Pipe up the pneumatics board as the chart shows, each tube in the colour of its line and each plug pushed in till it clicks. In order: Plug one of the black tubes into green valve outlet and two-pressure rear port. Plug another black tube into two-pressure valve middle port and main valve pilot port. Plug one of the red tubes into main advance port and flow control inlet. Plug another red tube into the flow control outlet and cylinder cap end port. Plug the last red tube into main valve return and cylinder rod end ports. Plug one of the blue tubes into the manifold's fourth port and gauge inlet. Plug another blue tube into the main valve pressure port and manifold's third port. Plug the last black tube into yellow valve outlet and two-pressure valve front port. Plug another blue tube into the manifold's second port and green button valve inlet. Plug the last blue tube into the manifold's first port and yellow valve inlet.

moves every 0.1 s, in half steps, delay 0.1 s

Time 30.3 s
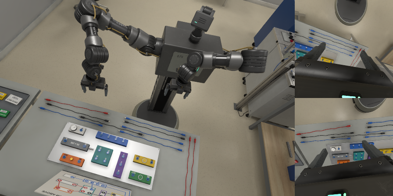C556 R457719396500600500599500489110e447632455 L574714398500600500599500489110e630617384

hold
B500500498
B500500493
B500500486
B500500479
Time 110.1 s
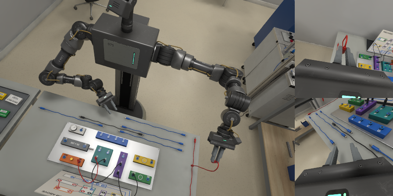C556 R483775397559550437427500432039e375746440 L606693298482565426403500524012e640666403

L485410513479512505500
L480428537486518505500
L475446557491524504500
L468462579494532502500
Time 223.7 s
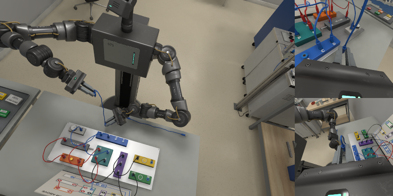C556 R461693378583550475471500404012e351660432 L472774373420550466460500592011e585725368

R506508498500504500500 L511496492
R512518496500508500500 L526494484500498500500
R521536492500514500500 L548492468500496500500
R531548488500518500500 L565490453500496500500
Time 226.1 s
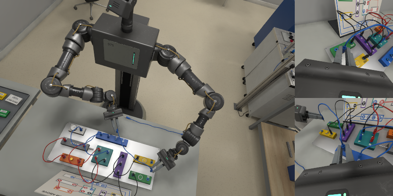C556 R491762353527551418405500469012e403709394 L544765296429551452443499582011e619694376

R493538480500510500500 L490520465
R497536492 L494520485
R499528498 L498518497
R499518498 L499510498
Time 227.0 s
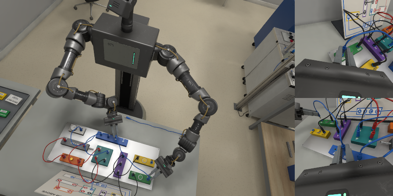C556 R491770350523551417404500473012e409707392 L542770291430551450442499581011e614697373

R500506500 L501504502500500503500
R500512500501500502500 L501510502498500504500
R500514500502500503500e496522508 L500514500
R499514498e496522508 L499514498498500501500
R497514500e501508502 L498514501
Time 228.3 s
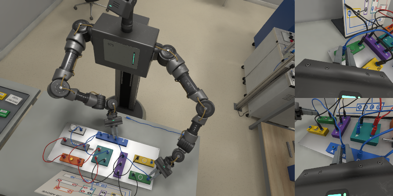C556 R490775350522552418404499473012e410709392 L542775291429548450442499581011e612701373

hold
R498508501 L498508501
R498512501 L498512501
R500520500 L498518501
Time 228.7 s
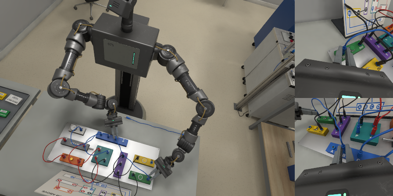C556 R490776350522552417404500474012e411708391 L542775291429548449442500581011e612702373

R500524500 L500524500
R500522500 L500526500
hold
R500512500 L501512502
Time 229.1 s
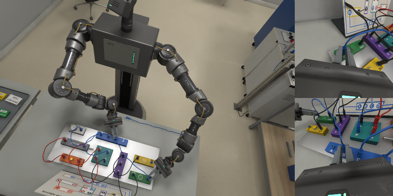C556 R490777350522551417403499474012e413707391 L542777291428548449442500581011e611703372

R498506501 L501506502
R498502501 L501500502
R498498501 L501496502
R498496501 L501494502
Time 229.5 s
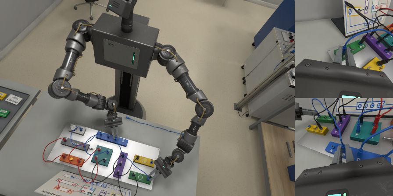C556 R490777350522552417404499473012e412708391 L542777291428548449442500582011e612703373

hold
hold
R498496501500502500515 L501494502500500500515
R498496501498502501513 L501494502500500500513
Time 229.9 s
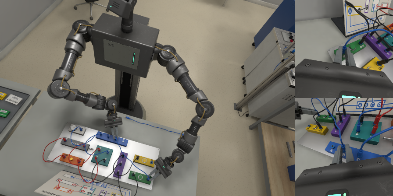C556 R490777350523553418404500473012e410709392 L542777291429549450442499582011e612702372

hold
hold
hold
hold
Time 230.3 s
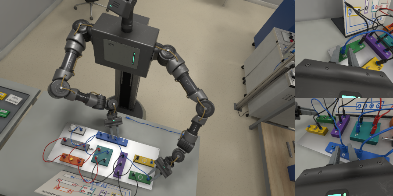C556 R490776350522552418403499474025e411709392 L543776291429549450442499582024e612702373

hold
R501500502
hold
hold
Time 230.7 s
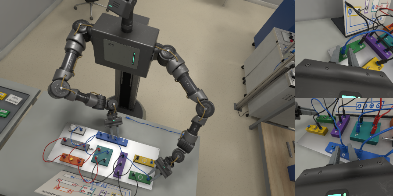C556 R490776350522552418403499474025e411709392 L542776291429549450442499582024e612702373

hold
hold
R497496512502498499514 L507496507500500500503
R493492525 L516490516
R492488540502494499500 L528478529502502496500
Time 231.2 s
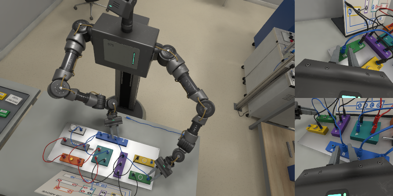C556 R490776352522553418404500473030e410709392 L543775292429549450442499582024e613701373

R494486553503488500500 L537468542506506491496
R497486561506480501500 L538456556511512485500
R497490564507472500500e490446490 L532446566516516478500
R498492566510468500500e476462497 L526440570520518476500
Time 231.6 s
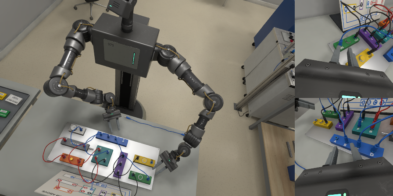C556 R489773363531555422407500463039e409702390 L551768301430557457446499584022e621693378

R497492568510466500500e454492511 L525438573522520472500
R494492578506466498500e431534530 L525438573522520472500
R490494589502468496500e411578554 L525436573522520472500
R489496594497470495500e398626591 L524438571522520472500
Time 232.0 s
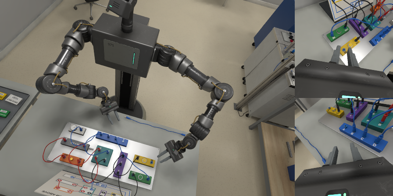C556 R488772381550559437420504440039e396704395 L557754318440576477459495591022e629676385

R489500599491472494500e396656626 L526438570521520470500
R492506592488474494500e414646641 L527438572522520469500
R496514584487476495500e434620638 L528436573522520469500
R501516563488480497500e459576601 L528442566522520469500e481454491
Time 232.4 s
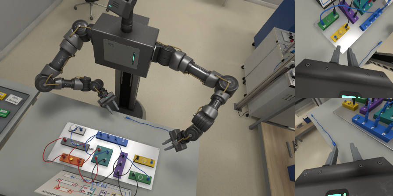C556 R486772398562554443431502427039e381727414 L561743331453588493468490594022e629667386

R504516544492486496500e476546569 L527454562522520469500e473456483
R504512519495492496500 L523474550521518468500e460452472
L519490540518516467500e452450468
L516502533517514466500
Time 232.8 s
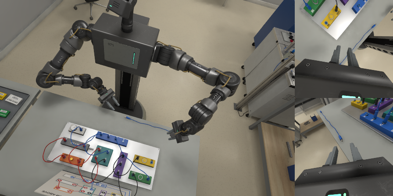C556 R487775405568550446438499422039e375738429 L567735343473596511478483596022e625658384

L515508528516514464500
L515512528516514464500
L515514528514514465500e431470458
L517514527514514465500e426466462
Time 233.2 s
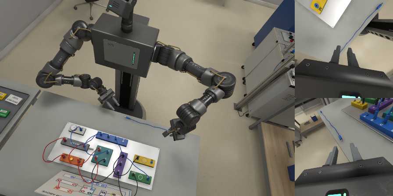C556 R487775405568550446438500421039e375738430 L570737349498597523482477596022e613651376

L519514526513514466500e426468465
L527524527508516470500e443486472
L538538529500518473500
L555556529494520477500
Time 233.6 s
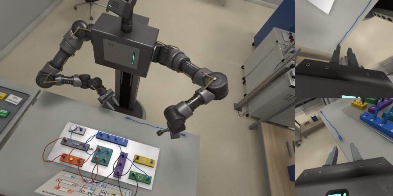C556 R487775405568550446438500422039e375738430 L576743355526592528488475596022e599646368

L566568527488524484500
L573576526483526487500
L577580528482526488500
L577580528480526490500
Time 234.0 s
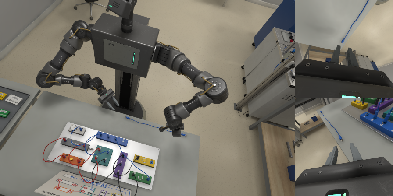C556 R487775405568550446438500421039e375738430 L589756360538591515501484599022e603652368

L574580528480526490500
L567574525482526488500
L560568526483524490500
L546552519487518492500
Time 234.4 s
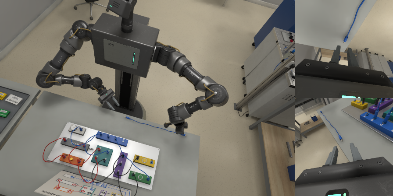C556 R487775405568550446438500421039e375738430 L603772365546588495518495598022e611665370

L532534514492512496500
L516516506496506498500
hold
hold
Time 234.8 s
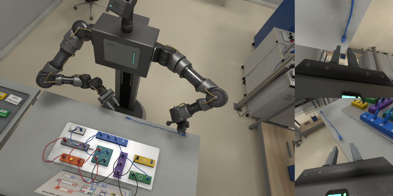C556 R487775405568550446438500421039e375738430 L609778368548587487525500597022e617674373

hold
hold
L502510499
L500522497e499518498
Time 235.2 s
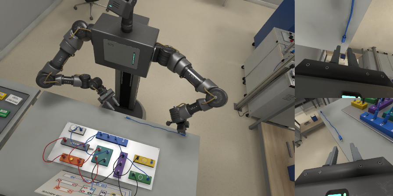C556 R487775405568550446438500421039e375738430 L609778368548587487525500597022e617674373

L501534494e504534502
L501540494e507542503
L502536496e504534502
L502530499
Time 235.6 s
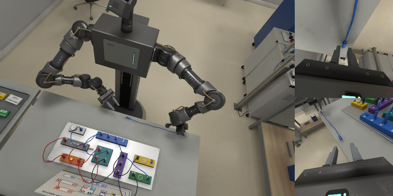C556 R487775405568550446438500421039e375738429 L610786367548587488525500597022e617682373

L500520500
L498512501e502514503
L497504500e505508504
L500502500e503508505
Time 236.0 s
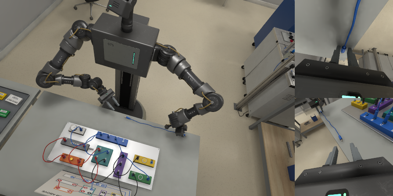C556 R487775405568550446438500421039e375738430 L609789367548587488525500597022e617684373

Le500500500
hold
hold
hold
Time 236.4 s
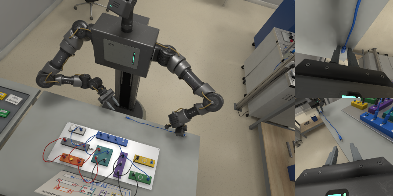C556 R487775405568550446438500422039e375738430 L610790367548587487525500597022e617684373

L500500500500500500478
hold
hold
hold
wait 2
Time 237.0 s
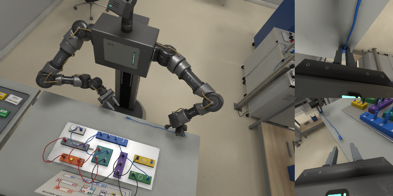C556 R487775405568550446438500421039e375738430 L610790367548587487525500597012e617684373

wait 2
L498490501
L497478502
L488464504502502506500
L477456506505502514500
L460450509509504523500
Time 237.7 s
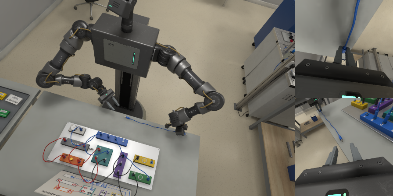C556 R487775405568550446438500421039e375738430 L608784367545588488526500597012e620680376

L447450511514506530500
L441450513516506533500
L439450514517506534500
L437448515517506537500
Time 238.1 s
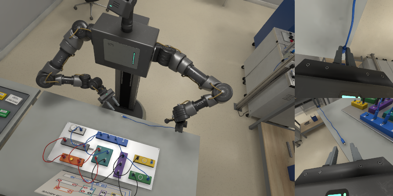C556 R487775405568550446438500421039e375738430 L599775369529596494530497595012e627675383

L439448514516506536500
L436448514516506536500
L434448515516506536500
L432446515516506536500
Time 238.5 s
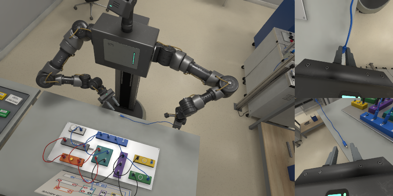C556 R487775405568550446438500421039e375738430 L586764372504600504535495594012e634672391

L428444517517506534500
L420446518517506534500e502484503
L409446521516506533500e494482492
L400444522516506533500e486482483
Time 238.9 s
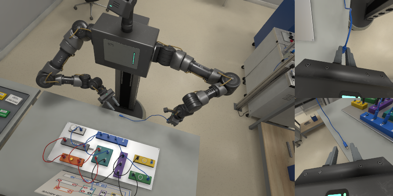C556 R487775405568550446438500421039e375738430 L571753376480597516540494591012e635669394

L395444521516506533500e481484477
L392442521514506534500e481486477
L393442522514504534500e478492476
L394442524516504533500e479494474
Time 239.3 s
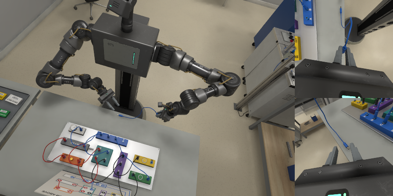C556 R487775405568550446438500422039e375738430 L550741380460588526546494589012e632666390

L394442524516506533500e475498469
L396442523514506534500e471498469
L398440522514504534500
L406436520515504531500
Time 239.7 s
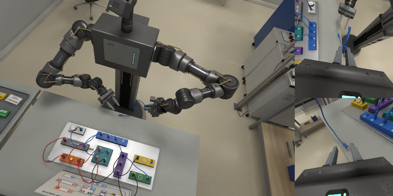C556 R487775405568550446438500422039e375738430 L526728386441572538552497586012e625664382

L418432519515504531500
L438430513513502528500
L457430509511502522500
L475436506508502514500
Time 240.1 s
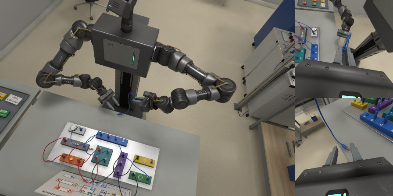C556 R487775405568550446438500422039e375738430 L511714389430555546554500584012e622665379

L485442503504502509500e500484503
L493448500e505480507
L498452501501500502500e504480509
L500456500
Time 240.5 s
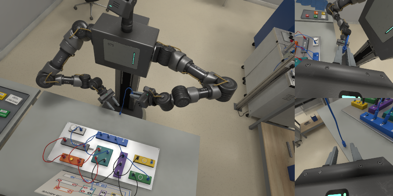C556 R487775405568550446438500421039e375738430 L508703390428550548555501583012e622662379

L500460500
L500470500
L498480501
L498490501
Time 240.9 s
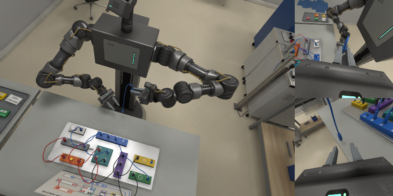C556 R487775405568550446438500421039e375738430 L509695390428550548555500583012e622659381

L500496500
hold
hold
hold
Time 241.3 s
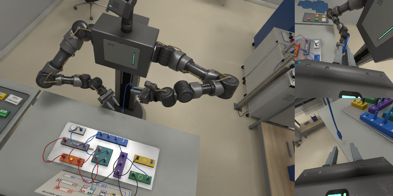C556 R487775405568550446438500421039e375738430 L508694390428550548555500583012e622659381

hold
hold
hold
hold
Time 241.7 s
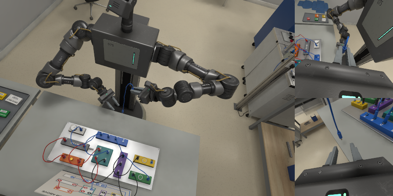C556 R487775405568550446438500421039e375738430 L509694390428550548555500583012e622659381

hold
hold
R510498497
R523498491
R537496483
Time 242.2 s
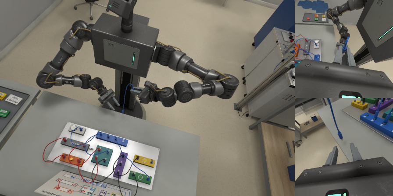C556 R489775404568549446438500421039e377739428 L508694390428550548555500583012e622659381

R545496477501500502500
R543496477
R534498478
R523500481
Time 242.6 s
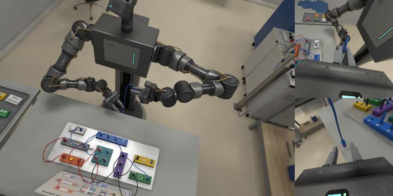C556 R498774400568550446438500422039e385738420 L509694389428550548555500583012e622659381

R516500488e519490479
Re511494487
R502500499
hold
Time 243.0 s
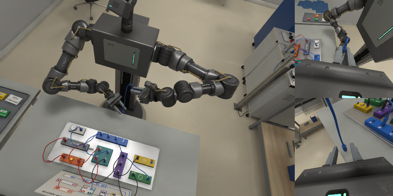C556 R500774398568550446438500422039e388737418 L509694390428550548555500583012e622659381

hold
hold
R500500500500500500461
hold
hold
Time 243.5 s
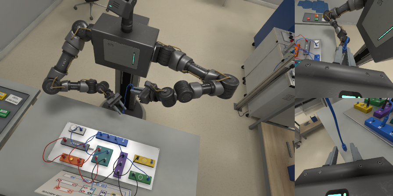C556 R500774398568550446438500422038e388737417 L509694390428550548555500583012e622659381

hold
hold
hold
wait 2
R503496493500502500500 L500510490500496500500
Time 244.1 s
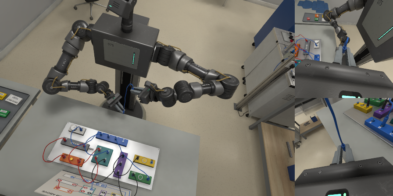C556 R500774398568550446438500422011e388737417 L509694390428550548555500583012e622659381

R506492484500506500500 L504522478500494500500
R509486469500508500500 L508540460500490500500
R512484455500512500500 L512556445500484500500
R515480445500514500500 L515568432500480500500
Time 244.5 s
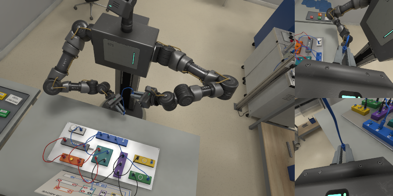C556 R501772394566550443435500424011e390736415 L509700384425550544551500586012e623661381

R516476440500516500500 L516574427500478500500e508530501
R516474440500518500500 L517576424499478498500e504526499
R516474440500518500500 L517580424499478498500e502528496
R516476440500518500500e534468461 L517578424500478500500e500530493
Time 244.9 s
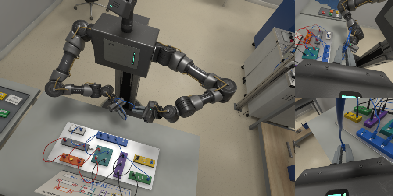C556 R504768381558550436426500433011e396731408 L513715368420550532537500593012e624667381

R514478441500518500500 L520576422500476500500
R510484446502520499500 L528574423499474498500
R505488449502522499500 L537570424499472498500
R499496454500524500500 L545566429499468498500
